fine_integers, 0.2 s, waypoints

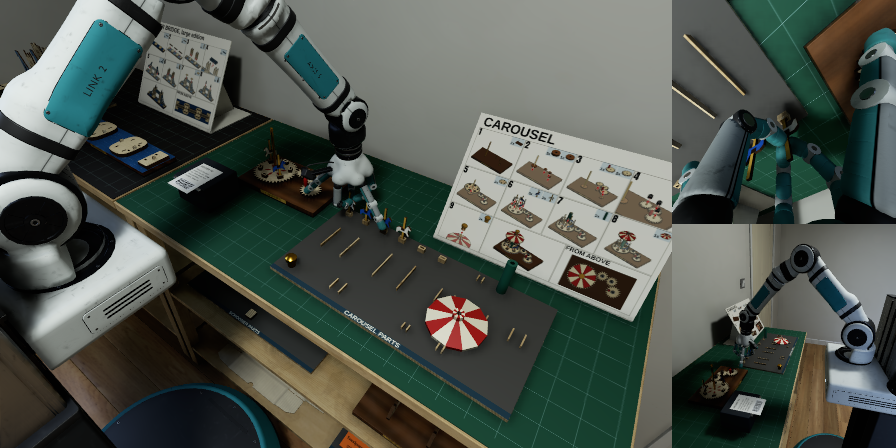R 619 -138 52, 14 0 -99, 99 -2 14, 3, tips 0 -9 132, 111 -36 131, 7 8 133, -6 8 132, -111 -36 130. Base. Camera -31 -570 644, 61 45 -65, 60 -80 1
61879,-13751,5235,21681,21303,1475,344,0,-879,13208,11134,-3627,13053,659,787,13293,-634,786,13248,-11149,-3627,13021,0,0,0

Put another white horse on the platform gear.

61952,-13727,5636,21843,21152,1483,74,0,-102,12573,10094,-3269,13905,80,207,12666,-163,213,12624,-10157,-3292,13835,-5,-41,-1
